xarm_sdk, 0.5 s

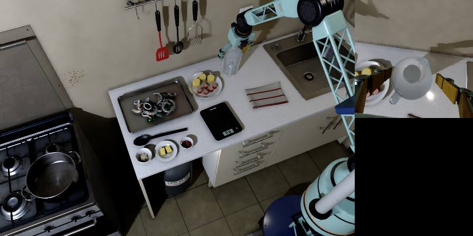R 971 115 181, 24 0 -97, 0 -100 0, 150. Base. Camera -175 873 1537, 52 -17 -84, -36 -93 -3
arm.set_servo_cartesian([970.7, 114.7, 180.6, -180.0, -13.7, -0.1])
arm.set_gripper_position(726)
base.move(0.0, 0.0, 0.0)

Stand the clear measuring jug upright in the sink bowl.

arm.set_servo_cartesian([967.5, 120.0, 180.5, -180.0, -13.6, -0.1])
arm.set_gripper_position(536)
